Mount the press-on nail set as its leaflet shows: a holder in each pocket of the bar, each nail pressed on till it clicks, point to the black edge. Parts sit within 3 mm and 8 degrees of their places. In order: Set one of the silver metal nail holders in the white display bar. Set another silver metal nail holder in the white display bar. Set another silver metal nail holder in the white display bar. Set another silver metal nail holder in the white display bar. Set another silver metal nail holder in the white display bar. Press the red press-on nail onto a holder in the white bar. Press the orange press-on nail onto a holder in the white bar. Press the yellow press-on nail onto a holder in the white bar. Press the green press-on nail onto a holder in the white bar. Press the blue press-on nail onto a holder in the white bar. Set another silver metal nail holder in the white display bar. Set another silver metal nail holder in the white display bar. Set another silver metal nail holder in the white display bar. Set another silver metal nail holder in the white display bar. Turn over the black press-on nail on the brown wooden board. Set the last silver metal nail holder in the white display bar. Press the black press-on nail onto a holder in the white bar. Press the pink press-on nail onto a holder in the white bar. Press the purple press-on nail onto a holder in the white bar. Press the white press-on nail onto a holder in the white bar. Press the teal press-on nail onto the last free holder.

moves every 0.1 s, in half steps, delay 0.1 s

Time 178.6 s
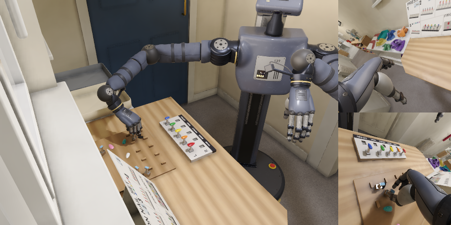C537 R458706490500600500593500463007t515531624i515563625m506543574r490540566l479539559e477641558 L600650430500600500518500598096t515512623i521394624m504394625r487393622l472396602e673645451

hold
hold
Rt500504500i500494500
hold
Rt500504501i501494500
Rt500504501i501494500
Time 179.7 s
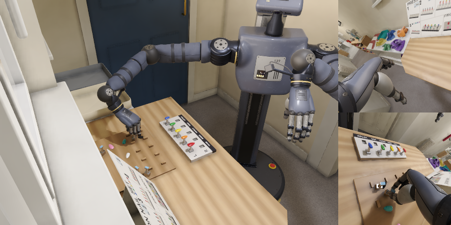C537 R458706490500600500593500463000t515535624i516555625m506544572r490540564l479539558e477641558 L600650430500600500518500598096t515512623i521394624m504394625r487393622l472396602e673645451

Rt502512496m500500497r500500497
Rm500500497r500500497l501501497
Rm500500497r500500497
hold
R503488501m500500497r500500497l500500498
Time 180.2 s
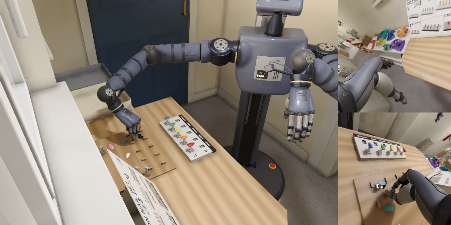C537 R458706490500600500593500463000t515536624i516556626m506544568r491540560l479540554e477641558 L600650430500600500518500598096t515512623i521394624m504394625r487393622l472396602e673645451

R504468500
R508452499m500500497r500501498l500500498
R516446497502502499500
R530448493502504499500m500501498r499501499l500501499
R546456491504508498500
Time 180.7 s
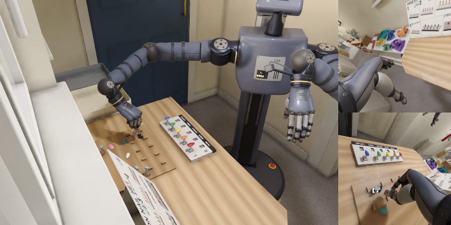C537 R462694489500600501592500461000t515536624i516555626m506544564r490541558l479540552e477639561 L600650430500600500518500598096t515512623i521394624m504394625r487393622l472396602e673645451

R563464485507516497500
R583474481512524497500m500500499r500501499l500501499
R597482477516530497500
R607488475519536498500
R615494473519538498500r500502499
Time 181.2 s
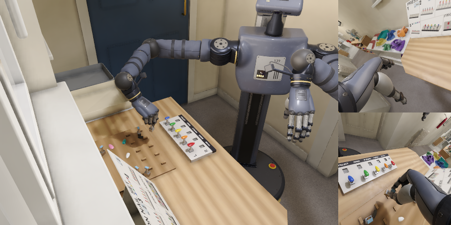C537 R486687484503599513580505441000t515536624i516555626m507545563r490542556l478542551e478636565 L600650430500600500518500598096t515512623i521394624m504394625r487393622l472396602e673645451

R624500469522540499500
R629504470522542501500
R625506471521540502500
R617510473519536503500
R607518475517530504500e501520432
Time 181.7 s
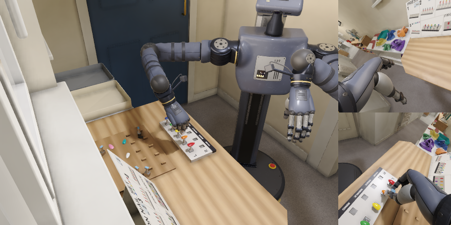C537 R519689476509595530554521419000t515536624i516556626m507545563r490543556l478542551e477641555 L600650430500600500518500598096t515512623i521394624m504394625r487393622l472396602e673645451

R587530479512522503500
R562538486507512501500
R535544495
R513544499500502500500
R503534501
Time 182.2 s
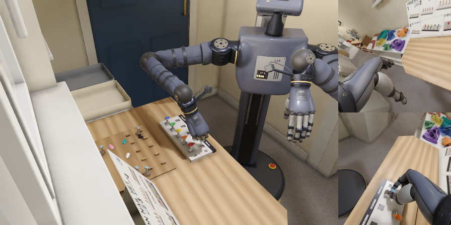C537 R534699473511593535545527415000t515536624i516556626m507545563r490543556l478542551e478646545 L600650430500600500518500598096t515512623i521394624m504394625r487393622l472396602e673645451

hold
hold
hold
hold
R499508498499498498500
R499516494
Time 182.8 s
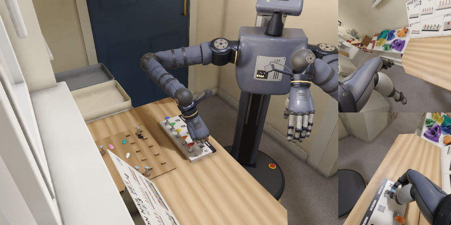C537 R534701473511593535545527415000t515536624i516556626m507545563r490543556l478542551e478646545 L600650430500600500518500598096t515512623i521394624m504394625r487393622l472396602e673645451

R499516494
R499510498
R495504498
R494502496498500501500
R499500498492500501500
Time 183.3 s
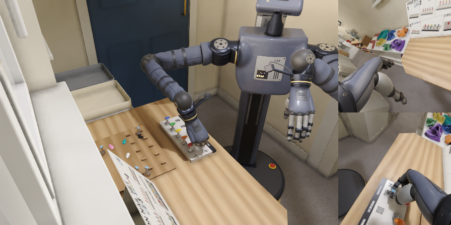C537 R533704471512593535546526415000t515536624i516556626m507545563r490543556l478542551e478647544 L600650430500600500518500598096t515512623i521394624m504394625r487393622l472396602e673645451

R503500501486500502500
R505498511472500506500
R507498521460500509500
R507502525458500508500
R506504524463500505500
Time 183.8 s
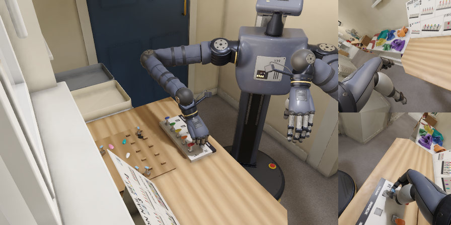C537 R534704473506599511545507411000t515536624i516556626m507545563r490543556l478542551e477642557 L600650430500600500518500598096t515512623i521394624m504394625r487393622l472396602e673645451

R505506517475500502500
R504508509487500501500
hold
R501502502
hold
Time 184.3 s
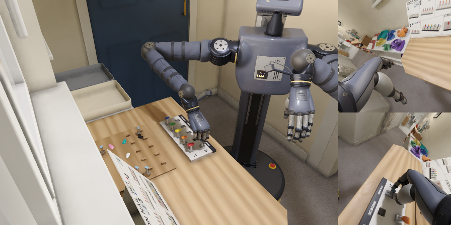C537 R535706475504600495545494411000t515536624i516556626m507545563r490543556l478542551e477640563 L600650430500600500518500598096t515512623i521394624m504394625r487393622l472396602e673645451

hold
Rt501508498i502490497
R497502499t500503499i500497499
Rt500499500i500501500
R500500500t500498500i499502500
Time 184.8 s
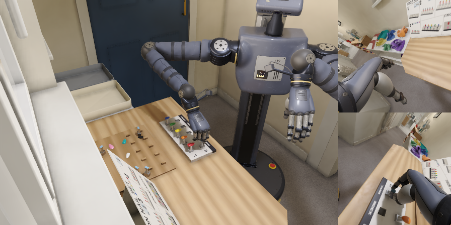C537 R535706476504600495545494411001t515535624i516556626m507545563r490543556l478542551e477640563 L600650430500600500518500598096t515512623i521394624m504394625r487393622l472396602e673645451

Rt500497500i499503500
R500494500t500496500i499504500
R498480501t500493500i499509500m500499505r500498504l500498504
R495464498t500496500m500499504l500499503
R484460489500502500500m500499507r500498506l501498506
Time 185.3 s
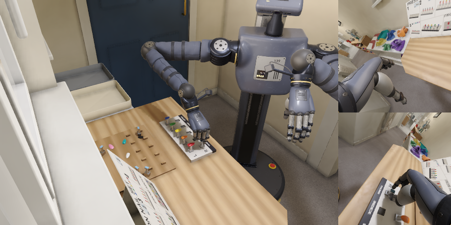C537 R534703476504600495545494411011t515528624i515564626m507544566r490542558l478540553e478639564 L600650430500600500518500598096t515512623i521394624m504394625r487393622l472396602e673645451

R471464480502508499500m500500504
R454468465502518499500i500500499m500501504r500500504l500500503
R437474456503530501500m500500502r500500502l500500502
R420484443503544501500m500500502r500500502l500500502
R407488434503554501500m499500502r500500502
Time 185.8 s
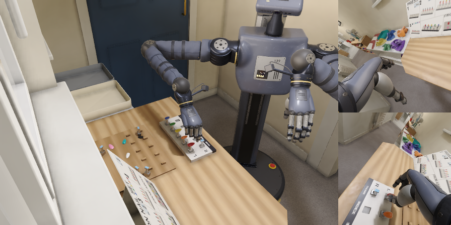C537 R522694467503600497528496404013t515528624i515566625m507544572r490541564l478539558e477639562 L600650430500600500518500598096t515512623i521394624m504394625r487393622l472396602e673645451

R397492429505560502500
R392494427505562502500m500500502
R391500426503562503500r500499501e501516438
R391506426502560504500e505520437
R403512433502544504500e507518440
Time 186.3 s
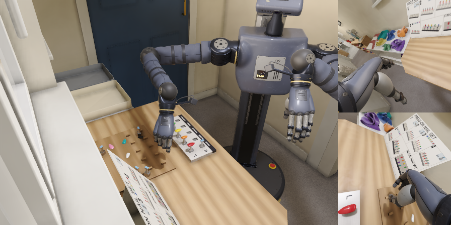C537 R493693448502600500472500404013t515528624i515567625m506544574r490540566l478539559e477644548 L600650430500600500518500598096t515512623i521394624m504394625r487393622l472396602e673645451

R421520445502524504500e508518453
R449524463499510503500
R475528483499504503500
R489518494
hold
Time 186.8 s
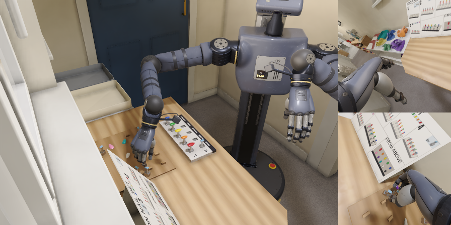C537 R477699438500600500456501410013t515528624i515567625m507544574r490540567l478539559e479647540 L600650430500600500518500598096t515512623i521394624m504394625r487393622l472396602e673645451

hold
hold
R498514501500496500500t500503500i500497500
R496526502500492500500i500498500r500500499
R498530501t501508498i501494498m500500497r500500498l500500498
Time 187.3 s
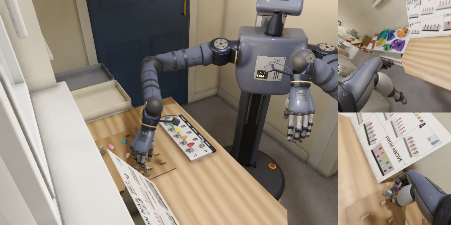C537 R477701438500600500458500409010t515529624i515565625m507544574r490540566l478539559e479648540 L600650430500600500518500598096t515512623i521394624m504394625r487393622l472396602e673645451

R500526500t500501500i500499500m499500500r500501500l501500500
R503516501t500504499i500496499m500500499r500500499l501500500
Rt501506499i501494499m500500497r500500497l500501498
Rt500499500i500502500m500500501r500500501l500500501
Rt500501500i500499500m500500501r500500501l500500501
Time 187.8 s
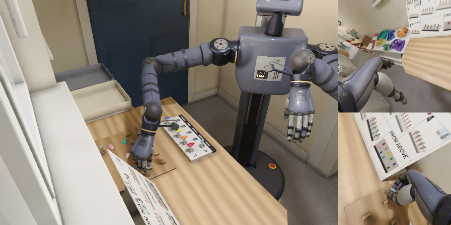C537 R477705438500600500459500409000t516536623i516559624m506544571r490540564l479540558e479649540 L600650430500600500518500598096t515512623i521394624m504394625r487393622l472396602e673645451

Rt499494501i499504501m500500502r500500502
Rt499500501i499501501m500500501
Rt500502501i500499501
Rt500504500
Rt500505500i500496500
Rt500505500i500495500
